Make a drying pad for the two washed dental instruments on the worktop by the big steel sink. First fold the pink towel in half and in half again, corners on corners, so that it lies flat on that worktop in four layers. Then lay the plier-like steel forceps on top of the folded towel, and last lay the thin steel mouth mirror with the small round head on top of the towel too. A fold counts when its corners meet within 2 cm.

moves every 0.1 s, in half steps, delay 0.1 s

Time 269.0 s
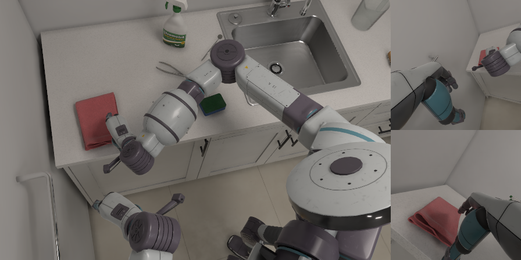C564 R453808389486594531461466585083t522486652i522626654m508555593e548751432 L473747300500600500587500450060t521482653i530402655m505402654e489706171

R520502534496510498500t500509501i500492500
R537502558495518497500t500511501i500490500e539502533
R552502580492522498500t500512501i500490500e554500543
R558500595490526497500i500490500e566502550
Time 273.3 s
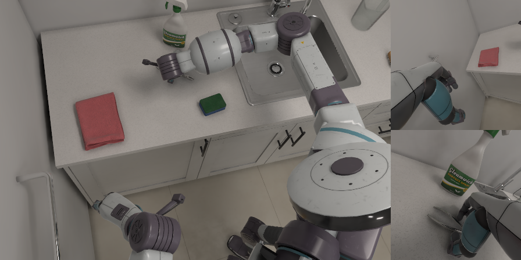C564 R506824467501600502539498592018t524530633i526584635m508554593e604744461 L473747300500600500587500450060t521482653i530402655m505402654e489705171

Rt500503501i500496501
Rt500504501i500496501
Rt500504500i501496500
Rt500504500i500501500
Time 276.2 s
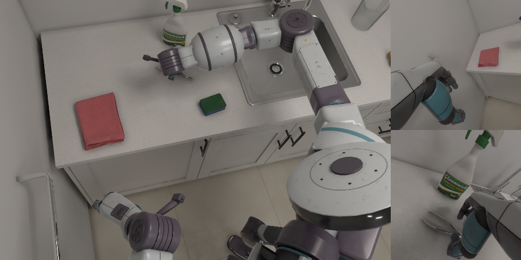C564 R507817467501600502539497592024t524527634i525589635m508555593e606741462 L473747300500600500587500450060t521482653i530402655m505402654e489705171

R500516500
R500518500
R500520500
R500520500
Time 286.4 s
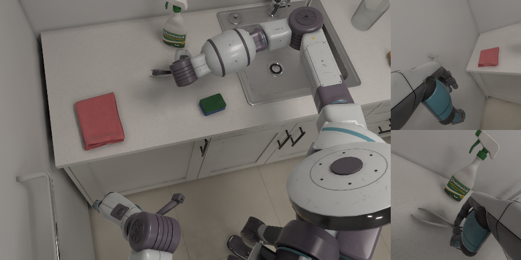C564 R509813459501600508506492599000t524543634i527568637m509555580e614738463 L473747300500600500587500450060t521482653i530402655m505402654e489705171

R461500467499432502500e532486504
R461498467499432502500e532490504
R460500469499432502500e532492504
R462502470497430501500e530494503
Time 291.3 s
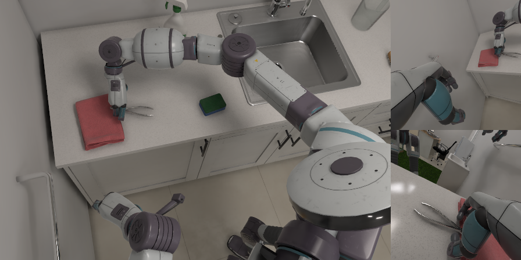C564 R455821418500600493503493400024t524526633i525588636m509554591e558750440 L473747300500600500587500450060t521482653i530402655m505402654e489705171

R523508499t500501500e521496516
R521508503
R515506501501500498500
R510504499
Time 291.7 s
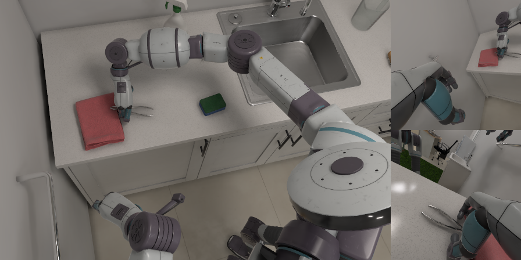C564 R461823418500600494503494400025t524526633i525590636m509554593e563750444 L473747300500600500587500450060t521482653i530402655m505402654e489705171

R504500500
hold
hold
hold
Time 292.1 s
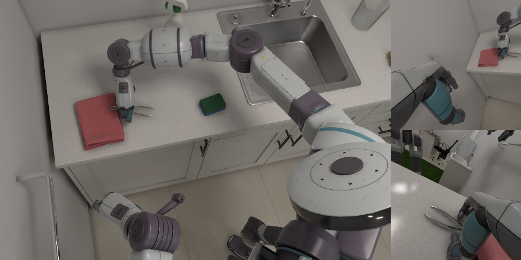C564 R462823418501600494503494400025t524527633i525590636m509554593e564750444 L473747300500600500587500450060t521482653i530402655m505402654e489705171

R504502502502502501500t500504500i500496500
R506502501t500505500i501494500
R506502501502502501500
Rt500503500i501494500
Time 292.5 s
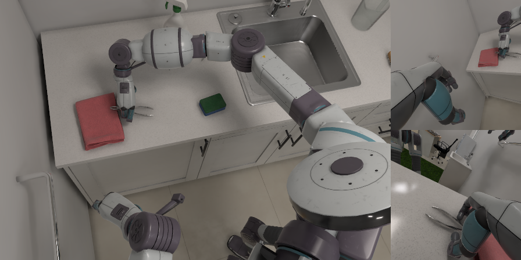C564 R463823418500600495502495400019t524530633i525585636m509554593e565750445 L473747300500600500587500450060t521482653i530402655m505402654e489705171

R500500500i501495500
Rt500502500i500495500
Rt500502500i500495500
Rt500503500i500495500
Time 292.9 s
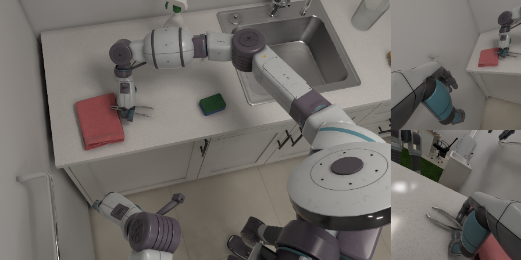C564 R463823418500600495502495400013t524533633i526579636m509554593e566750445 L473747300500600500587500450060t521482653i530402655m505402654e489705171

Rt500504500i500499500
Rt500503499i501497498m500500499
Rt501506497i502493496m500500496
R500498500t501510495i502488494
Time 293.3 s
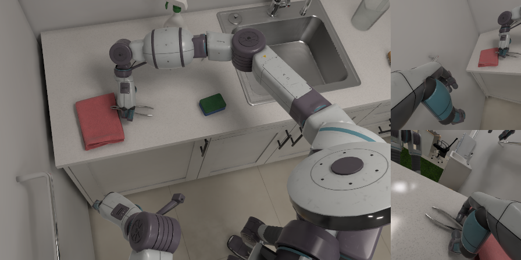C564 R463823418500600495502495400011t524535634i526578636m509554592e566750445 L473747300500600500587500450060t521482653i530402655m505402654e489705171

R500496500m500500496
R500492500t501511496i502488495m500500496
R500488500t501511496m500500496
R500484500i502488495m500500496
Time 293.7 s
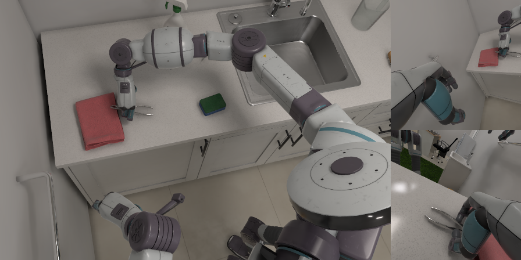C564 R463822418500600495502495400009t524536633i527576635m509554587e566750445 L473747300500600500587500450060t521482653i530402655m505402654e489705171

R500478500t501512496m500500496
R500474500m500500496
R500472500m500500496
R500474500t502512495m500501497
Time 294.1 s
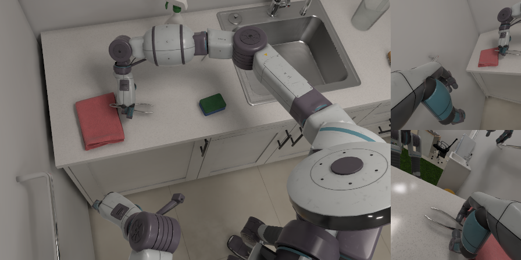C564 R463818418500600495502495400009t524536633i526576635m509554582e566748446 L473747300500600500587500450060t521482653i530402655m505402654e489705171

R500482500
hold
hold
R494498499501506498500e499492502
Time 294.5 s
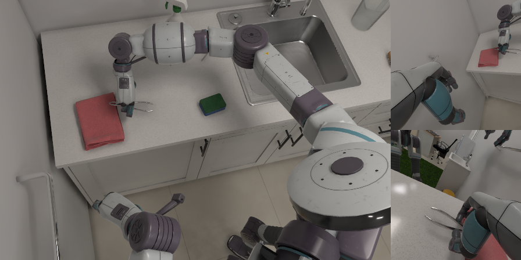C564 R463815418500600495502495400009t524536633i526576635m509555579e567747446 L473747300500600500587500450060t521482653i530402655m505402654e489705171

R484494496500514500500e499490502
R473488490500526500500
R462482486500538500500
R453488481500548500500
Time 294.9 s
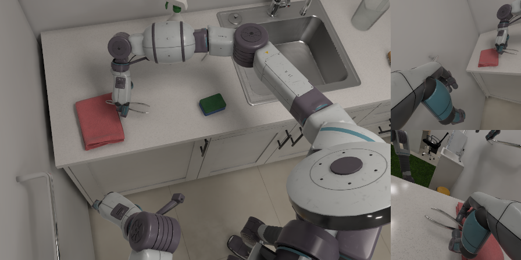C564 R458813417500600496487496401009t524536633i526576635m509555579e566745447 L473747300500600500587500450060t521482653i530402655m505402654e489705171

R443490478499556502500e508490507
R439494478501560503500e506484506
R438496476501562503500e503482504
R436500475501564503500e497480501
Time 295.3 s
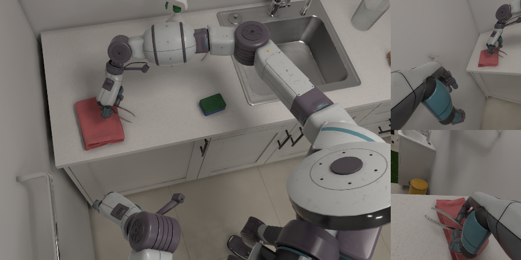C564 R446812413499600497448496415009t524536633i526576635m509555579e567743447 L473747300500600500587500450060t521482653i530402655m505402654e489705171

R436500475501564503500e490472497
R440502477501560503500e483464493
R445504479500554504500e476460489
R458510482500542504500e477466488
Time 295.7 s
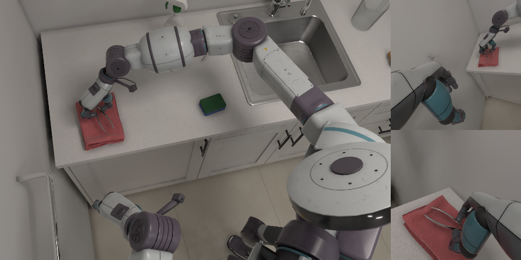C564 R432812408497600498416497446009t524536633i526576635m509555579e563737446 L473747300500600500587500450060t521482653i530402655m505402654e489705171

R470512488501530503500
R483518493502518501500
R493524496502510501500
R497520501
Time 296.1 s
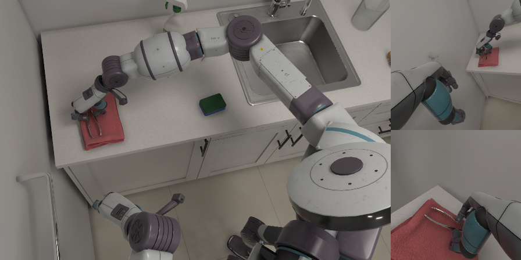C564 R427816406496600498407496464009t524536633i526576635m509555579e559732443 L473747300500600500587500450060t521482653i530402655m505402654e489705171

R500516500
R500512500t501513495i502486494m500500499
R501508498
hold
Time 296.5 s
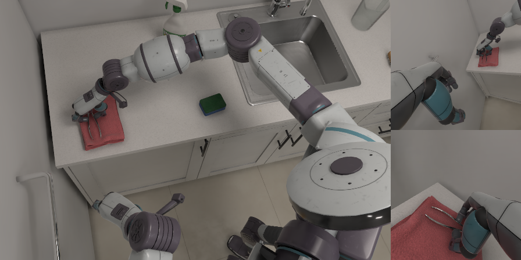C564 R426819406496600499406496465009t524536633i526576635m509555579e558734443 L473747300500600500587500450060t521482653i530402655m505402654e489705171

hold
R500500500
hold
Rt502513495
R500500500t502509497i502492496m500500503
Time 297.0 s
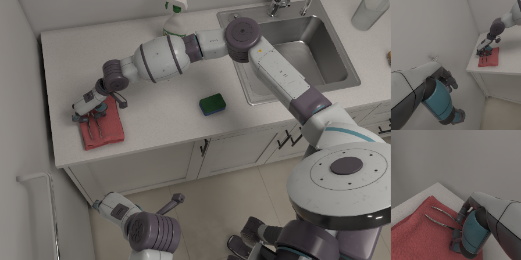C564 R426819406496600499406496465009t523536633i526576636m509555578e558734443 L473747300500600500587500450060t521482653i530402655m505402654e489705171

Rt501501499i500502498m500500507
Rt501495501i499509499m500499513
Rt500493502i498510500
Rt500493502i499509500m500500507
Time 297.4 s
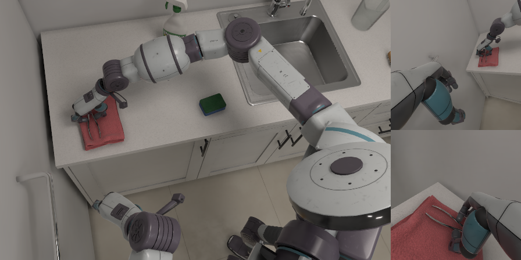C564 R426819406496600499406496465014t524534633i526582635m509554588e558734443 L473747300500600500587500450060t521482653i530402655m505402654e489705171

Rt500497499i500503500
hold
hold
hold
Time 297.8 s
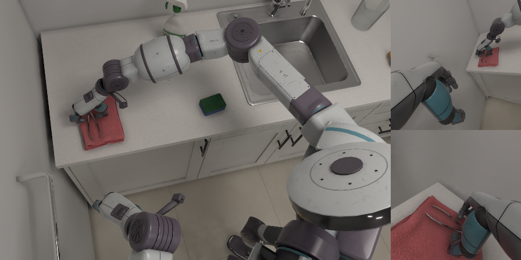C564 R426819406496600499406496465021t524529633i525587635m509555592e558734443 L473747300500600500587500450060t521482653i530402655m505402654e489705171

Rt500503500i500498500m500500499
Rt500505499i500496499m500499496
R500494500t501509498i501493498
R500482500t501514496i502488496m500500496
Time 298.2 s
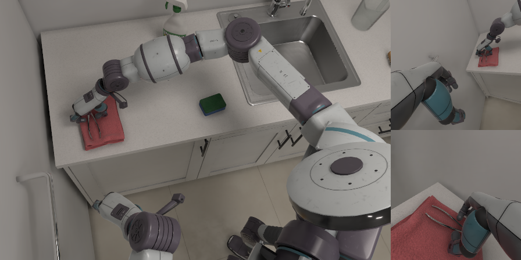C564 R426819406496600499406496465014t524534632i526583634m509554589e558734443 L473747300500600500587500450060t521482653i530402655m505402654e489705171

R504466505t501514495i502487495m500500496e508476507
R514452512500504500500t501511496i502490496m500500496e517464514
R533452527500510500500t499489504i499505504m500500506e539460525
R559468546500516500500t499489505e563460539
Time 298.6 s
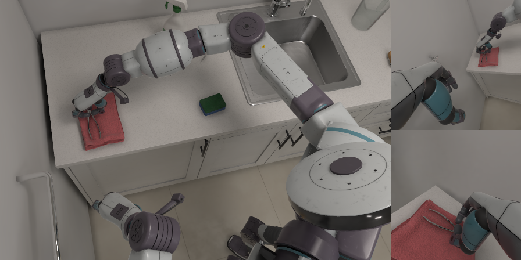C564 R428811408495600499406495467000t526548628i528571629m509554585e560730444 L473747300500600500587500450060t521482653i530402655m505402654e489706171

R580482562500520500500t499491505i498508505e582462547
R593496571498524499500e594468549
R595498572498526499500
R601500566499528497500
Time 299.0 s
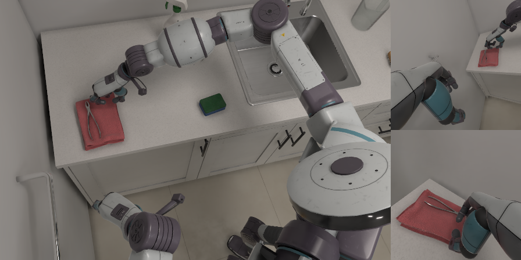C564 R446808421495600499402495483010t524537634i526579635m509554593e577721453 L473747300500600500587500450060t521482653i530402655m505402654e489705171

R605498554499528497500
R596498541501524498500
R555502521e550494513
hold
